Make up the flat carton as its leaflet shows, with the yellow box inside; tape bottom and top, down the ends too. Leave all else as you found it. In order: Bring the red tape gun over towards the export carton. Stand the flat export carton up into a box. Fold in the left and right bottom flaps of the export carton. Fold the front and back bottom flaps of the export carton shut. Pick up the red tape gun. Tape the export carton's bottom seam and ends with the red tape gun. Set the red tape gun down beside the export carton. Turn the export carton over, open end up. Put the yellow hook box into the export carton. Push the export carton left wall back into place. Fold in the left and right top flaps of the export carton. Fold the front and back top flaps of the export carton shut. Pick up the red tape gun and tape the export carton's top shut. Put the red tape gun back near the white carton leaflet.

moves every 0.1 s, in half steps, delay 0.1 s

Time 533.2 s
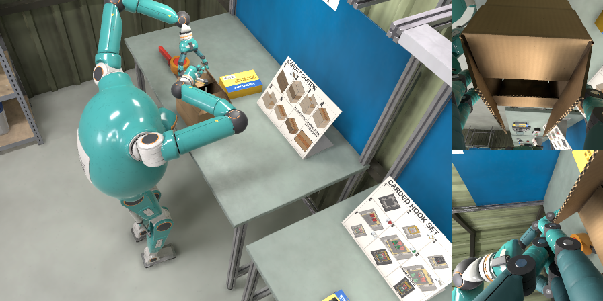C552 R492813618533519592493598482000t500523642i512521657m488521658e529794515 L485832632524587456588500548111t500564649i512433649m488440649e398764658

Rt500514490 Lt500479498i500525500m500515499
R500502502t500517488 L500502500t500489496i500519498m500506498
Rt500515489 Lt500490494i500521495m500507496
Rt500517488 Li500518496m500505497
Rt500515490 Lt500491496i500514496m500504497
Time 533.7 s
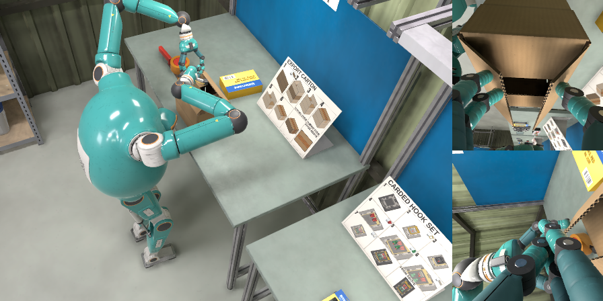C552 R492813618533519592493598482000t500523642i512521657m488521658e529794515 L485832632524586456588500548064t500541647i512455649m488466647e398764658

Rt500517488 Lt500490498i500513498m500505499
Rt500515489 Lt500496499i500509499m500501500
R502502500t500516488 L500506500t500498500i500504500m500499500
R504506501t500514490 L500510500500500500500t500501500i500500501m500499500
R506508501t500517488 L498516500500500502500t500501500i500498500m500498500
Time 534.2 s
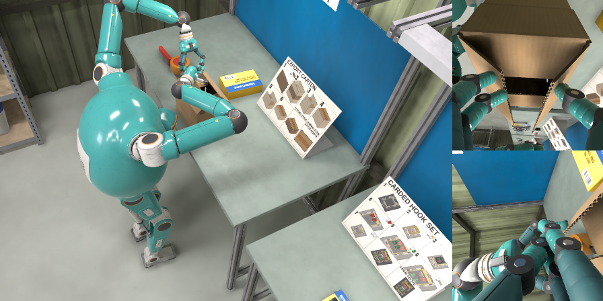C552 R492813618533519592493598482000t500523643i512521657m488521658e529794515 L485832632524586456587500548061t500540646i512456647m488469646e398764658

R505510503500498500500t500515489 L498520501497500503500t500503500i500497500m500496500
R507512506t500517488 L498522501497500505500t500503500i500497500m500496500
R510514509t500515490 L496524499499500506500
R512514509t500516488 L496524499499500506500t500500501i500499501m500499501
R514516510t500514490 L496524501499500506500
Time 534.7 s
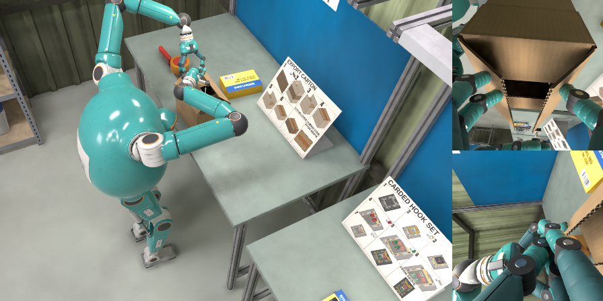C552 R495817619532519593493598482000t500523642i512521657m488521658e529797514 L485835631522586454587504548072t500546645i512451647m488463646e400764658

R512516509t500516488 L496524501499500506500i500501501
R509518506t500515489 L498522500t500496500i500503500m500503500
R505518505t500517488 L498520500t500494500i500506500m500506500
R503516503t500515489 L498518501
R501512502t500516488 Lt500497500i500504500
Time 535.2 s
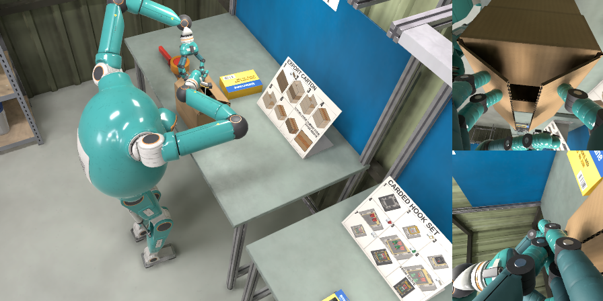C552 R497821621532519593493598482000t500523642i512521657m488521658e530800514 L484837631520586453587506549069t500543646i512450647m488463647e401764658

Rt500514490 Lt500497499m500503499
Rt500517488 Lt500497500
Rt500515489
Rt500516488 Lt500499500i500502500m500501500
Rt500514490 Li500501500
Rt500516488 Lt500501500m500500501
R501498502t500515489
Rt500516488 Li500500501m500499501
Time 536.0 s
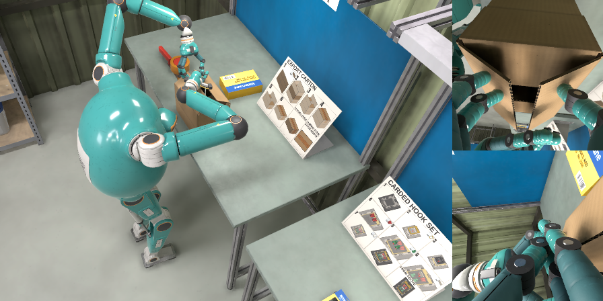C552 R497822621532519593493598482000t500523642i512521657m488521658e530801514 L484837631520586453587506548069t500543645i512450646m488463647e401765658

Rt500515489 Lt500501501
R500500500t500516488
Rt500515489 Li500501500
Rt500516488 Lt500501500
R500510500t500515489
R499520498t500516488
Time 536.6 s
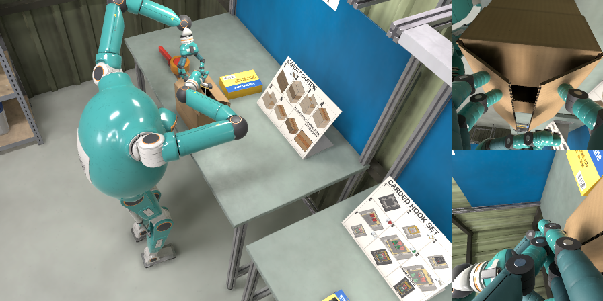C552 R497822621532519593493598482000t500523642i512521657m488521658e530801514 L484837631520586453587506548071t500544645i512449646m488462647e401765658

R500526498t500515489
R502526499t500516488
R505522503t500515489
R508520508t500516488
R510520511t500515489
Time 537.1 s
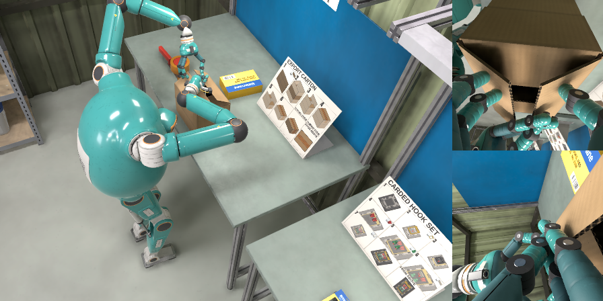C552 R497828621532519593494598483000t500523642i512521657m488521658e530807514 L484837631520586453587506548072t500545645i512449646m488462647e401765658

R510522509t500517488
R510524509t500515489m500492499 Lt500499500m500501499
R508524508t500517488i500487498m500490498
R505520505t500515489i500486498m500489498 Lt500498500i500502500m500495499
Rt500517488i500485497m500489498 Lt500500501i500506500m500493500
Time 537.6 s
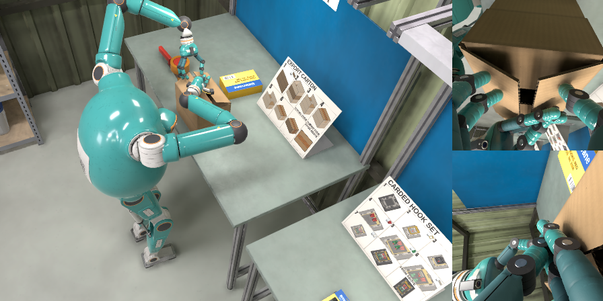C552 R499832623532519593493598482000t500523643i512520657m488518657e530809514 L484839631519586453587507548071t500544645i512450646m488463646e402765658

Rt500515489i500482496m500488497 Li500506500
Rt500517488i500483496m500487497 Lt500501500
Rt500516489i500485497m500486496 L500500502t500504499i500498500m500495500
R501510502t500517487i500484497m500486496 L498494508500500498500t500511499i500490500m500488500
R501512504t500515490i500483496m500486496 L494486515501502496500t500510500
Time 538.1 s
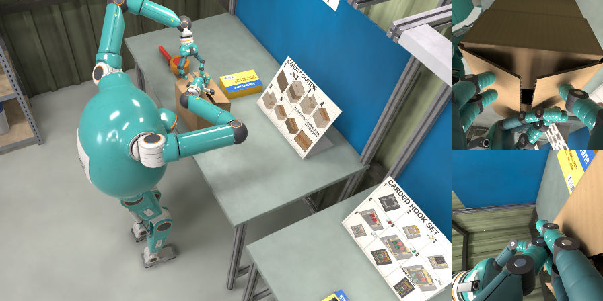C552 R499832623532520593493598482000t500522643i512519657m488516656e530809514 L484838631519586453587507548073t500546645i512455646m488456646e401765658

R501514504t500517488i500483496m500483496 L488474524504502493500m500493500
R500518506t500516489i500491498m500483495 L482466533504500493500
R499520506t500518487m500486496 L473462541503500495500
R499522506t500515489i500490498m500484496 L465464551
R499524504t500516488i500488498 L451478558503500497500
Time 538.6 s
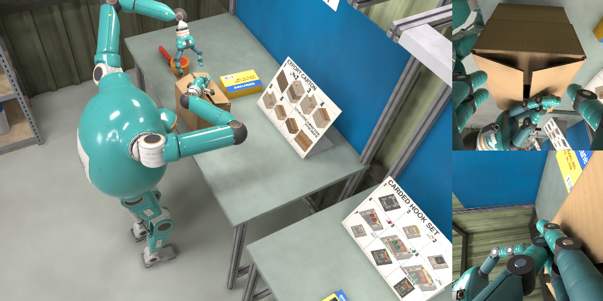C552 R500834624532520593493598482000t500523643i512519657m488514656e530810515 L480831639524586456588500548092t500555645i512446646m488446647e392767660

R497526505t500515489i500486498 L438498567507498496500
R497526505t500517487i500485498m500482495 L425520578512498495500
R497526505t500516489i500490498m500481495 L415536586515498491500
R497528503t500518487i500489498m500480494 L408542588516496492500e408632512
R498526501t500517488 L409544587516496492500
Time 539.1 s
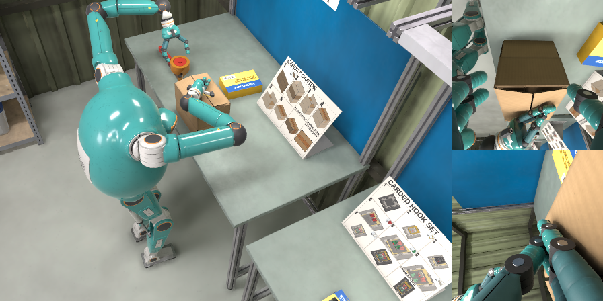C552 R500838624532520593493598482000t500521643i512521658m488513656e530813515 L462832658530588463587491549092t500555645i512446646m488446647e371787666

R498526500t500519487m500480494 L414546588516496494500
R499526498t500517488m500480494 L428548589516496496500
R498524500t500519486 L454552596510496502500
Rt500518488i500491498m500480493 L477554601505496512500
Rt500520486i500490497m500480493 L493554601502498515500
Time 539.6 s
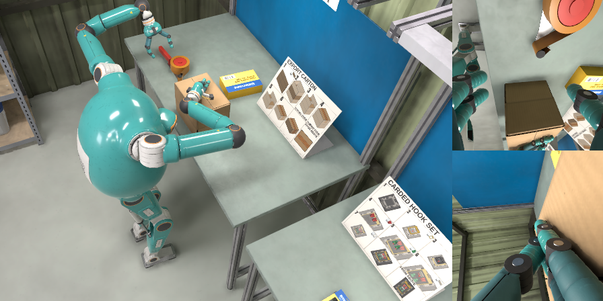C552 R499841624533518593494598483000t500519645i512516657m488510656e529817515 L440846685535590476584481551092t500555645i512446646m488446647e358809665

Rt500519487i500490497 L500550593501498515500e555426518
Rt500520486i500489497e499504504 L499536570503498511500e551426511
Rt500519487i500488496 L501524548504498507500e539456510
Rt500520486 L501516537503498505500e528488511
Rt500519487i500491498m500481494 L500516535501498504500
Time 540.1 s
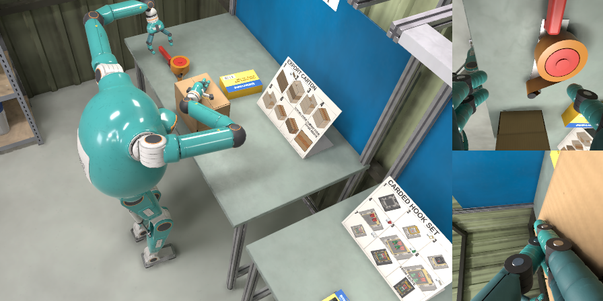C552 R499841624532518593494598483000t500520644i512514657m488510655e529815516 L439857704525594477585490552092t500555645i512446646m488446647e370796669

Rt500520486 L502518535501498504500
R502522500t500518488 L503522536501498504500
Rt500519487i500492498 L503528548500498508500
Rt500517488i500491498 L500540566501498511500
Rt500519487i500490497m500479493 L503544571501498511500
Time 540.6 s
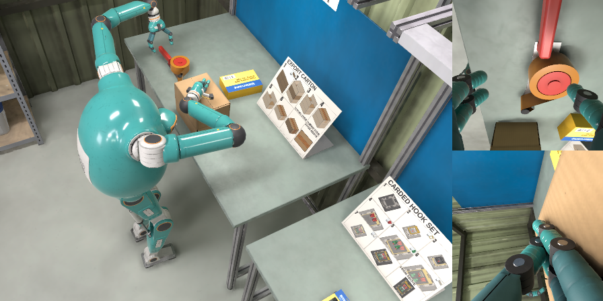C552 R499841624532519593494598482000t500520644i512514656m488511656e529815516 L439863715520595477584495553092t500555645i512446646m488446647e380810674

Rt500518488i500489497m500478493 L503540565501498511500
Rt500520486i500489497 L504530550502498509500
Rt500517488i500488497 L502516527
Rt500519487
Rt500518488i500487496m500477493
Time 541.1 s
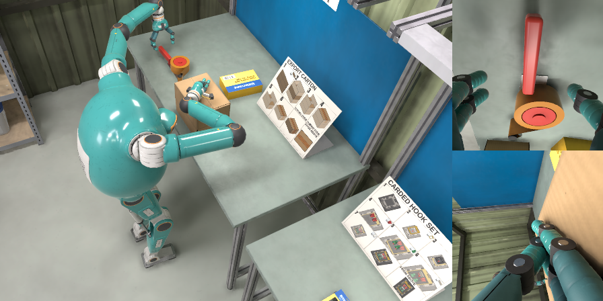C552 R499841624532519593494598482000t500520644i512513656m488511656e529815516 L439871728514596477584500554092t500555645i512446646m488446647e394816676

Rt500520486i500486496 L501500502500500500500
Rt500518488i500486496m500477492
Rt500520486i500486496 L501502502
Rt500517488i500485496
Rt500520486m500477492
